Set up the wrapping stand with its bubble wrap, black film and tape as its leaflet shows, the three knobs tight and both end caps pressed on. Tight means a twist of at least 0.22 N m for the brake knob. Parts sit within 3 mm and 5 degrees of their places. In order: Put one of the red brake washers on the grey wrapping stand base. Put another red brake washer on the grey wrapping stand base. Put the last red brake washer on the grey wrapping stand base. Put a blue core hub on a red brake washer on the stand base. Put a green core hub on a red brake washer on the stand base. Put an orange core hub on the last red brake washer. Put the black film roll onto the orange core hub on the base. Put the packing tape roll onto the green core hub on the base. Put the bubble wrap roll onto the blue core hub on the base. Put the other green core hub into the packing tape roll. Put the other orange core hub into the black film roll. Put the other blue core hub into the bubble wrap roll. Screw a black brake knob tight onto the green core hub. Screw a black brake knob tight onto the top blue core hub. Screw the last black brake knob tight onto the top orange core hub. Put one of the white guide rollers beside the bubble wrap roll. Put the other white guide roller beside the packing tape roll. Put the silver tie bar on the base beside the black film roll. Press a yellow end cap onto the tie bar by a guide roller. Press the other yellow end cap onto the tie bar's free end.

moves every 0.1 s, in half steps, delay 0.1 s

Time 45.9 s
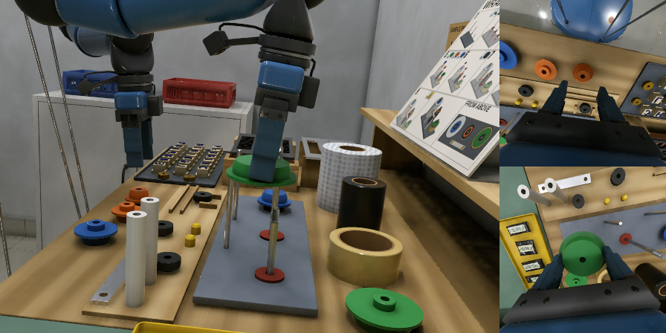C514 R508539395489599500506501600074e437486410 L452559465511599500506500600056e402494532

R516518498 L498528499499500497500
R511518500 L498522499499500497500
R506512501 L500516500499500497500
R503508499 L499512502
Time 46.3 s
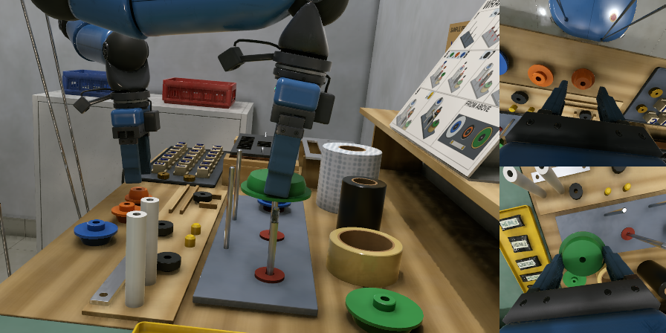C514 R511543394489599500506501600074e439485410 L452565465513599499506500600056e402494532

L500506500
hold
hold
hold
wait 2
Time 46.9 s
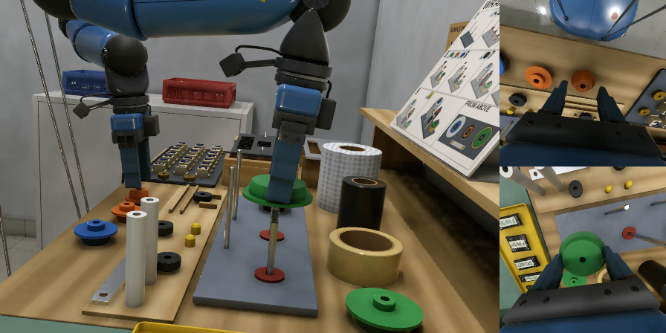C514 R512544394490599500506501600074e439484410 L452566465513599499506500600056e402494532

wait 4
R498502499 L500502500
L500506500
R500502500 L502508501501500498500
R500504500 L502510501
L500512500
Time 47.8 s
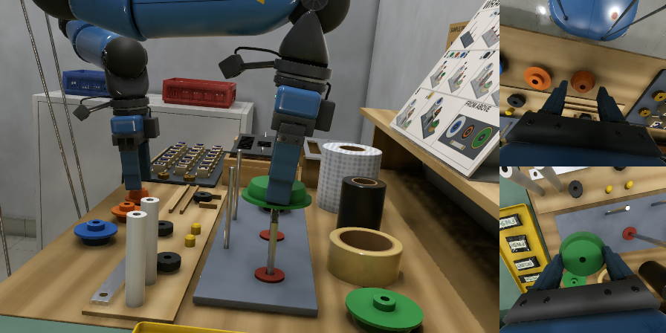C514 R511545394490599500506501600074e439485410 L452568465514599500506500600056e402494532

R500502500 L500512500
R500504500 L500510500
R500504500 L498510499
R500504500 L498510499
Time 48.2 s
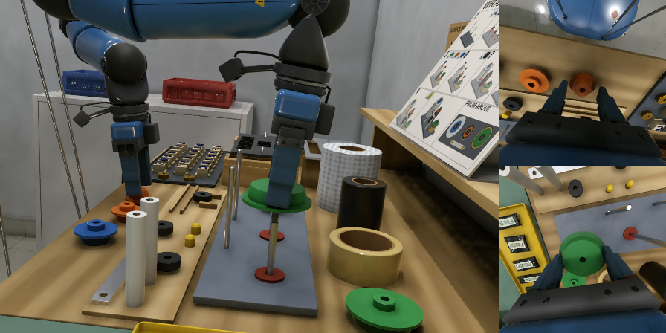C514 R511546394490599500506501600074e439485410 L452570465514599499506500600056e402494531

R500504500 L500508500
R500506500 L500506500
R500508500 L500504500
hold
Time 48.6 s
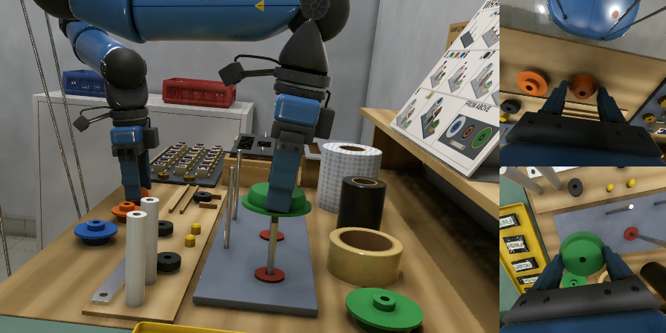C514 R511548394490599500506501600074e440484410 L452572465514599499506500600056e402494531

hold
hold
R497504501 L500500500500502500460
R497510501 L500500500500502500460
R500518500 L500500500500500500460
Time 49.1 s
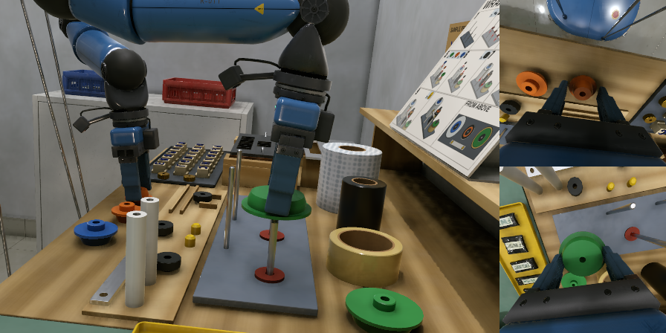C514 R511549394490599500506501600074e439485410 L452573465514599499507500600056e402494531

R500524500
R502528501 L500498500500500500460
R500534500 L500500500500500500490
R501532498 L500500500500500500490
